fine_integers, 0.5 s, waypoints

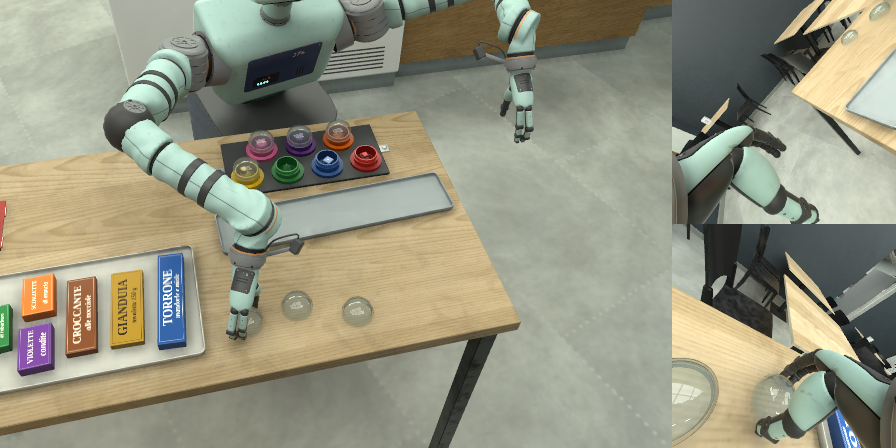R 720 -334 816, 0 0 -100, 71 -71 0, 53, tips 13 6 104, 18 72 105, 3 72 105. L 597 338 930, 0 0 -100, -97 26 0, 72, tips 13 3 104, 17 -81 106, 4 -81 106. Base. Camera 1335 -523 1822, -56 33 -76, 48 88 3
71970,-33369,81644,29015,12002,1,5335,1258,578,10442,1771,7153,10545,308,7191,10496,59739,33834,93031,19131,-24918,19,7221,1310,347,10428,1745,-8133,10554,368,-8134,10570,0,0,0

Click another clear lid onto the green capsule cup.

71426,-32989,85377,29015,12002,-1,3835,1289,1725,10425,1764,6267,10498,354,6740,10469,59739,33815,93036,19131,-24918,16,7227,1315,338,10431,1741,-8165,10549,370,-8153,10570,0,1,-1
